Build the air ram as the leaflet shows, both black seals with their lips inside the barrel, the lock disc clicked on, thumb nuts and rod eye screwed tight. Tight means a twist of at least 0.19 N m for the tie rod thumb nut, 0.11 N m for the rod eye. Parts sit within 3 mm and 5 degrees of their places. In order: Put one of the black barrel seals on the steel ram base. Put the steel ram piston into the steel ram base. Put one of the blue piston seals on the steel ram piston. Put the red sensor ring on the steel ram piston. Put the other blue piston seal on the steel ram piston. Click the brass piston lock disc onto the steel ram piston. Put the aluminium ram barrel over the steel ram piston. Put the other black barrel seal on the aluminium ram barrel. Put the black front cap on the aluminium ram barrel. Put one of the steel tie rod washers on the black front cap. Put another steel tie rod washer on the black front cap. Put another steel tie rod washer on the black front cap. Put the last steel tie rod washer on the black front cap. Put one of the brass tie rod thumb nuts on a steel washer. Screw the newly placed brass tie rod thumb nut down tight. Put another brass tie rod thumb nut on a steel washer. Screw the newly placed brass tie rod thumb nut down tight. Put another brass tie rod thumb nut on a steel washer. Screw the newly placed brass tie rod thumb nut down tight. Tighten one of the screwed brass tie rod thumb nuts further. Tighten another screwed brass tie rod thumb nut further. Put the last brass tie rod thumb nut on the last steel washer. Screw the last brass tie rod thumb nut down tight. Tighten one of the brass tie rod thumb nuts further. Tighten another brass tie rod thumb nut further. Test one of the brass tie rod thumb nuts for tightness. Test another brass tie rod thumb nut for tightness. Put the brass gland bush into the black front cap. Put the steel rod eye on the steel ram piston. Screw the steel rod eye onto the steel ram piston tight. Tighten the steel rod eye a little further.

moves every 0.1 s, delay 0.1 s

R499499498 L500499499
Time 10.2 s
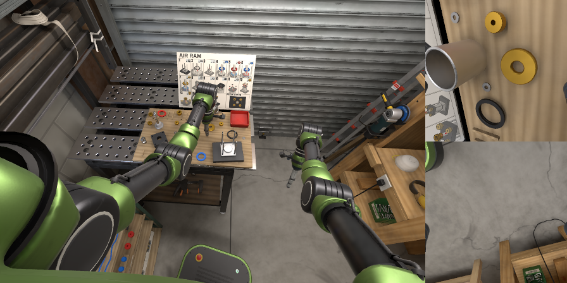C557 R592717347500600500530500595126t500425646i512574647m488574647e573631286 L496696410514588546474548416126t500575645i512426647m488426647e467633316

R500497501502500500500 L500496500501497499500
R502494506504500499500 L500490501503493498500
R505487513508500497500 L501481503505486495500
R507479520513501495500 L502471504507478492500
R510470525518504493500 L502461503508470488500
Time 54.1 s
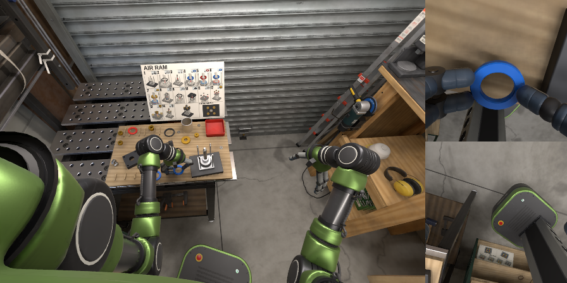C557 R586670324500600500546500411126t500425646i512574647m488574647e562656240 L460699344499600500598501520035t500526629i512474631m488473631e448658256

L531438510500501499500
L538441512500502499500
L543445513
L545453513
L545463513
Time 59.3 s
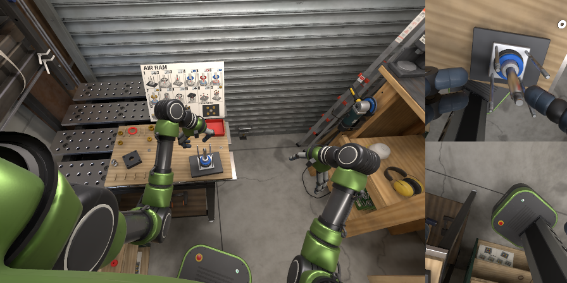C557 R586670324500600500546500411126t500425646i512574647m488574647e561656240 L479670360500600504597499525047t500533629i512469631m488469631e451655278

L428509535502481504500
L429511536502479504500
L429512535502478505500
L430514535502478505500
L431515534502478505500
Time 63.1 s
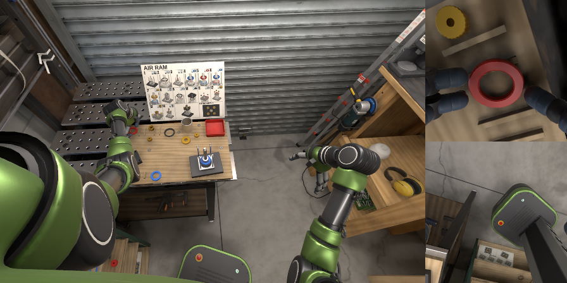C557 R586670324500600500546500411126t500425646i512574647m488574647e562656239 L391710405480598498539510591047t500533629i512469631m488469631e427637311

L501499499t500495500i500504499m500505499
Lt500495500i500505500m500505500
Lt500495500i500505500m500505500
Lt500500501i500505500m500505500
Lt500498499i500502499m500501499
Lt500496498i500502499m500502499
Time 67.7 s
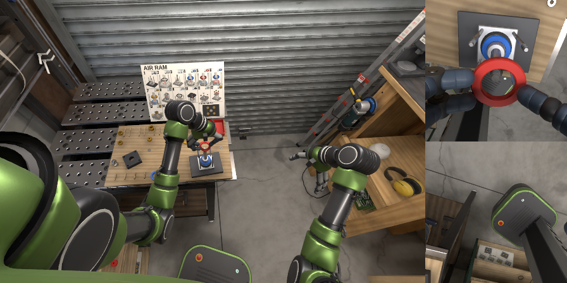C557 R586670324500600500546500411126t500425646i512574647m488574647e561656240 L490670354500600501598500518034t500526629i512474631m488476630e454655277

hold
hold
L499500499
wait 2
L498507497501500498500
L497515496501500496500
L497526496501500496500
L498532498
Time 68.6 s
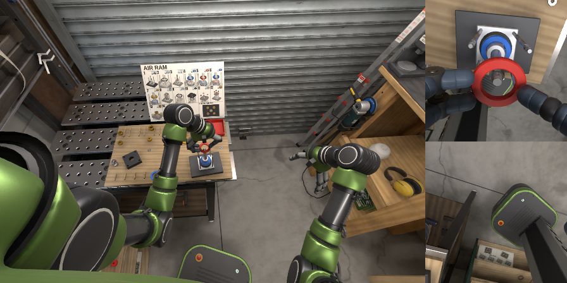C557 R586670324500600500546500411126t500425646i512574647m488574647e561656240 L489673353502600501598498518034t500526629i512474630m488476630e453656275

L500537498
L500538499
L500536499
L500531499
L499524498
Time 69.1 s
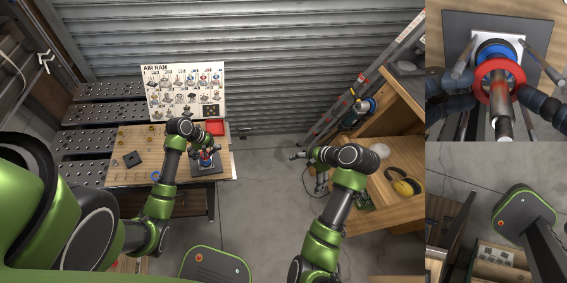C557 R586670324500600500546500411126t500425646i512574647m488574647e561656240 L489689353504600501598496517034t500526629i512474630m488476630e451657269

L499517498
L499510499
L500504499
hold
hold
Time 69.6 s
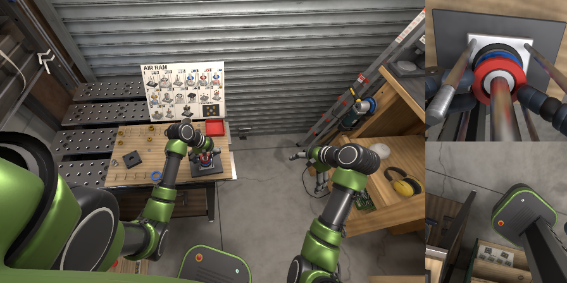C557 R586670324500600500546500411126t500425646i512574647m488574647e561656240 L489695353504600502598496517034t500526629i512474630m488476630e451657267

hold
Lt500493497i500506498m500505498
Lt500499500i500501500m500501500
Lt500502500i500498500m500498500
Lt500503500i500497500m500497500
Lt500505500i500495500m500495500
Lt500504500m500495500
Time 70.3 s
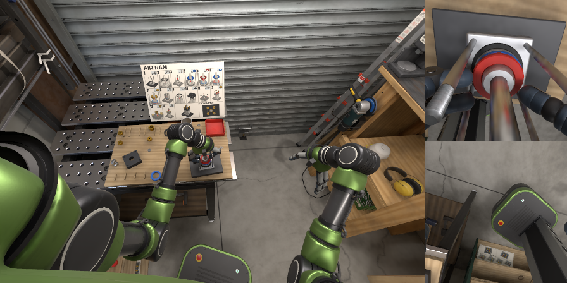C557 R586670324500600500546500411126t500425646i512574647m488574647e561656240 L489695353504600502598496518039t500529629i512472631m488474630e451657267

hold
Lm500497500
L499497499t500501500
L499494499
L500486499
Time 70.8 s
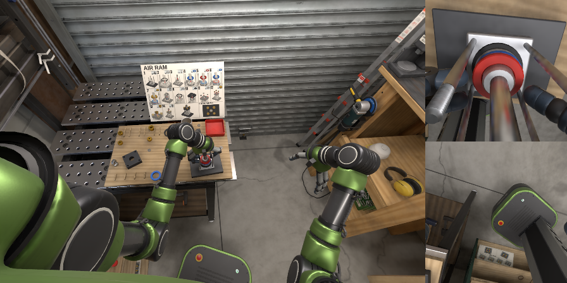C557 R586670324500600500546500411126t500425646i512574647m488574647e561656240 L489694353504600502598496518046t500532629i512469631m488469630e451657267

L500477499
L500468499
L500462499
L500459499
L500459499
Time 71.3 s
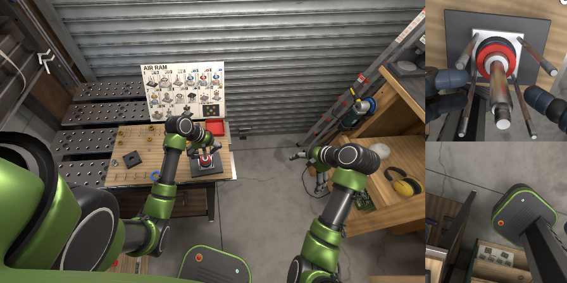C557 R586670324500600500546500411126t500425646i512574647m488574647e561656240 L489683353504600502598496518046t500532629i512469631m488469630e451657269

L498464499
L494473498500499500500
L484483496500496500500
L471492493500492501500
L457499490499487501500
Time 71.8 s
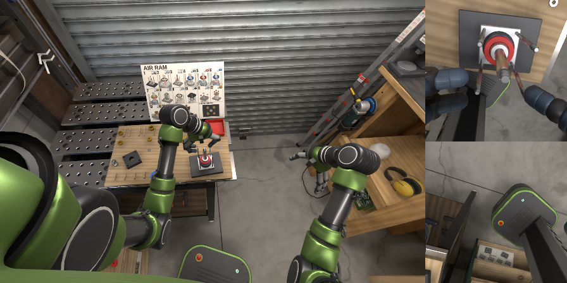C557 R586670324500600500546500411126t500425646i512574647m488574647e561656239 L485670352504600502598496521046t500532629i512469631m488469630e451656272

L447506487499483501500
L443511486499480501500
L444514486499478501500
L447516487499478501500
L450518487499478501500
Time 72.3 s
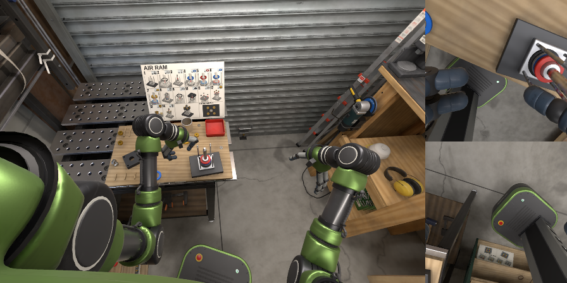C557 R586670324500600500546500411126t500425646i512574647m488574647e562656240 L464674348503600501589497546046t500532629i512469631m488469630e449657263

L451521488500478502500
L452523488500478502500
L453528488499478502500
L454534488499478501500
L459538490499479501500
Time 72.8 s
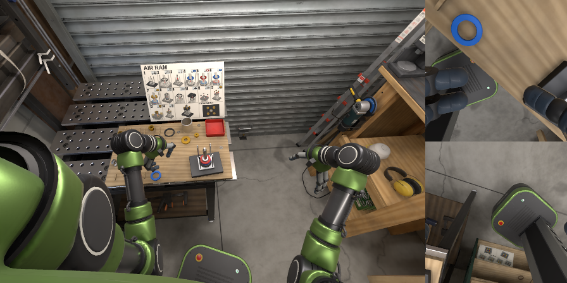C557 R586670324500600500546500411126t500425646i512574647m488574647e561656240 L443684343501600501569499572046t500532629i512469631m488469630e449658252

L467541492500482501500
L478537494500486501500
L488530496500491501500
L494519498500495501500
L498510498
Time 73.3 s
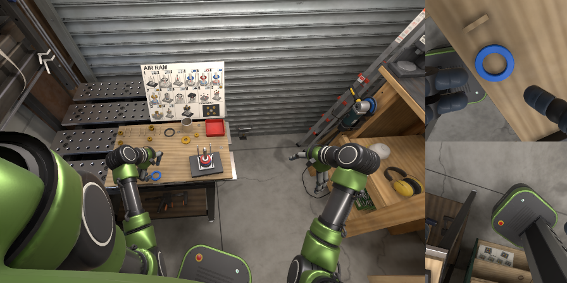C557 R586670324500600500546500411126t500425646i512574647m488574647e562656240 L432700341501600500551500586046t500532629i512469631m488469630e452657246

hold
hold
hold
hold
L501509499
L501518499500499501500
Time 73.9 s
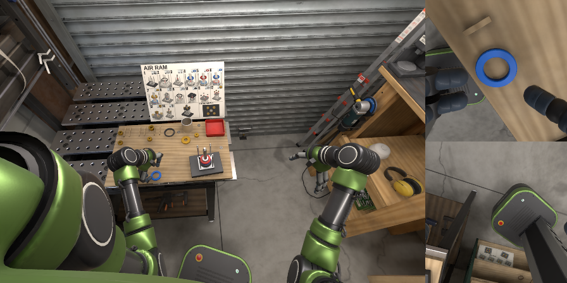C557 R586670324500600500546500411126t500425646i512574647m488574647e562656240 L432701341500600500551500586046t500532629i512469631m488469630e453657245

L501523499
L501521499
L500517499
L500512499
L500507499
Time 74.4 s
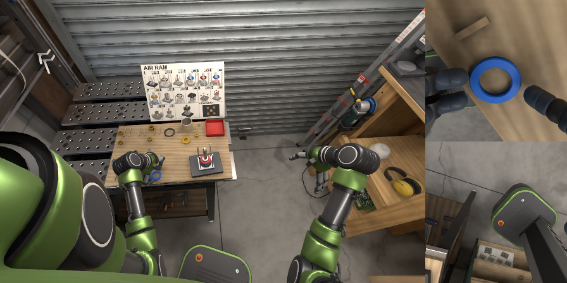C557 R586670324500600500546500411126t500425646i512574647m488574647e562656240 L432710341499600500550501587046t500532629i512469631m488469630e453657244

hold
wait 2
Lt500496500i500504500m500504500
Lt500495500i500505500
Lt500495500i500505500m500504500
Lt500495500i500505500m500504500
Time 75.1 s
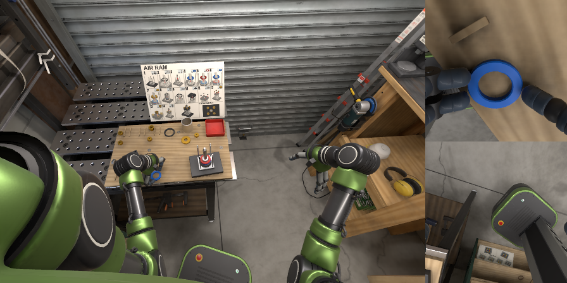C557 R586670324500600500546500411126t500425646i512574647m488574647e561656240 L432711341499600500550500587041t500529629i512472631m488471630e453657244

Lt500495500i500505500m500504500
Lt500501500i500500499m500504501
Lt500498499i500502499m500501500
Lt500492496i500506497m500505498
Lt500488495i500509497m500507497
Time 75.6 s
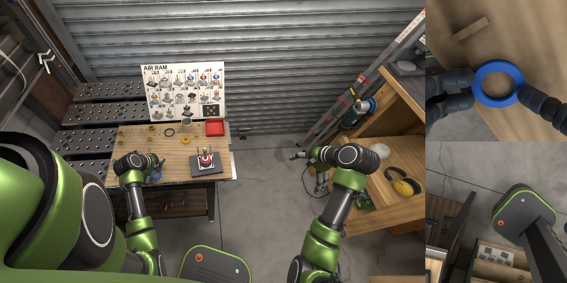C557 R586670324500600500546500411126t500425646i512574647m488574647e561656240 L432711341499600500550500587035t500526629i512474630m488474631e453657244

Lt500487494i500510496m500508496
Lt500486493m500509496
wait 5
L499495499
L500489499500501500500
L503476500501504500500t500491497i500507498m500507498
L509463501501508500500t500495500i500506499m500506499
L500501499500500500500t500504507i500499504m500499504
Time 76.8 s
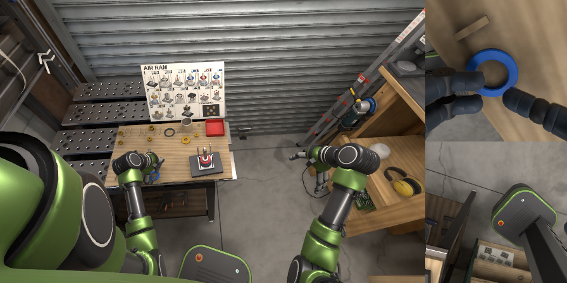C557 R586670324500600500546500411126t500425646i512574647m488574647e562656240 L433706341499600500552500585012t500513623i512484627m488483627e453657245

Lt500502506i500501504m500501503
L495519497t500500504i500502503m500502503
Lt500497501i500504501m500504501
Lt500495500i500505500m500505500
Lt500495500i500505500m500505500
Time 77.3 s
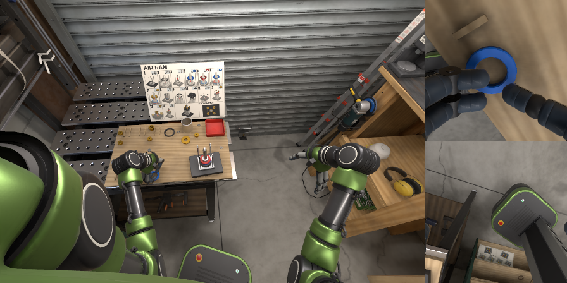C557 R586670324500600500546500411126t500425646i512574647m488574647e562656240 L432708341499600500551500586010t500513629i512486631m488486631e453657244

Lt500495500i500505500m500505500
Lt500500501i500499500m500499500
L500495499t500513500i500489500m500490500
L500490499t500518500i500483500m500481500
L500484499t500520500i500483500m500483500
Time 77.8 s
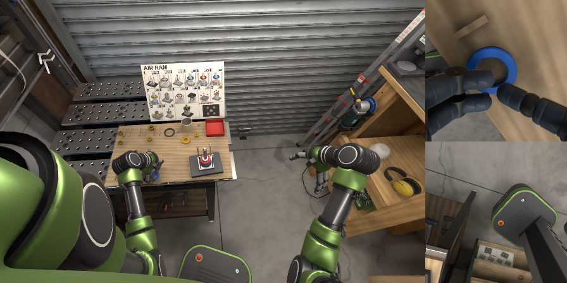C557 R586670324500600500546500411126t500425646i512574647m488574647e561656240 L432708341499600500551500586007t500512630i512488631m488488631e453657244

L499480499i500487500m500487500
L499483499
L499490499500499499500
L499496498
hold
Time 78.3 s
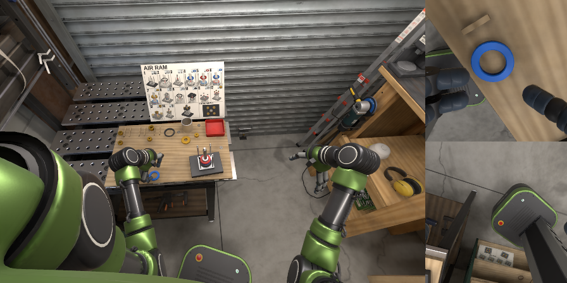C557 R586670324500600500546500411126t500425646i512574647m488574647e561656240 L432702341500600500551500586045t500532630i512470631m488469631e453657245

hold
hold
L497506499
L494512499
L494518500501499501500
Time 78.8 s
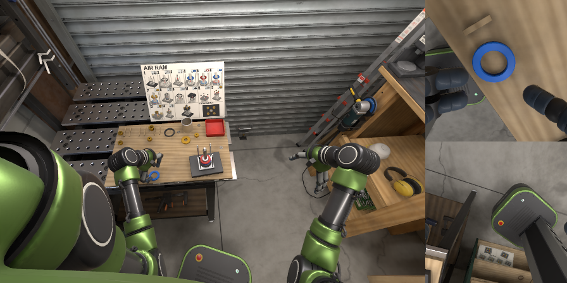C557 R586670324500600500546500411126t500425646i512574647m488574647e561656240 L432702341500600500550500586046t500532630i512469631m488469631e453657245

L495519500
L497517499
L499514498500500500500
L500511498
L500508499
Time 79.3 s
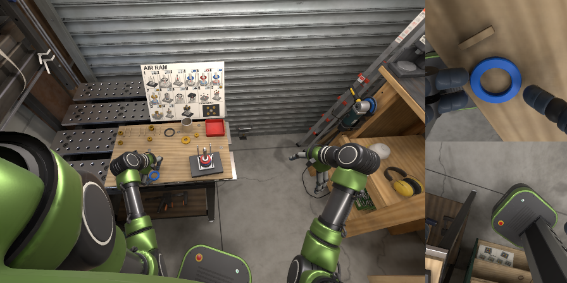C557 R586670324500600500546500411126t500425646i512574647m488574647e562656240 L430710341500600500550500587046t500532630i512469631m488469631e453657245

hold
hold
L500500499
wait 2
Lt500495500i500505500m500504500
hold
